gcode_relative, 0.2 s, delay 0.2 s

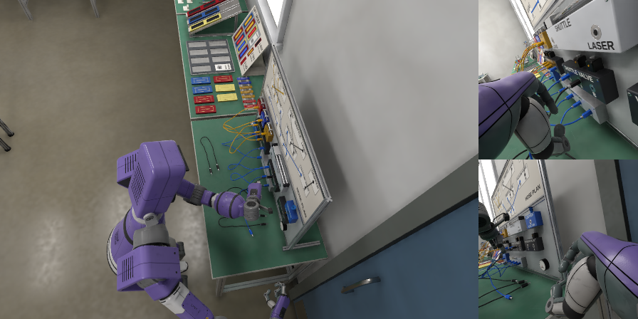R 475 -264 120, -10 86 -50, 80 37 47, 12, tips 18 28 106, 18 66 108, 6 43 74, -10 40 66. L 509 173 157, 28 25 -93, -17 -94 -30, 9, tips 17 -30 107, 17 -65 108, 6 -43 74, -10 -40 66. Base. Camera 167 -446 1576, 17 50 -85, 98 -19 8

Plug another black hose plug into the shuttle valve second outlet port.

T1 G91 G1 X0.0 Y0.0 Z0.0 A0.0 B0.0 C0.0 S12.0
T2 G91 G1 X2.5 Y-17.7 Z-26.5 A-3.9 B1.4 C-2.5 S9.4
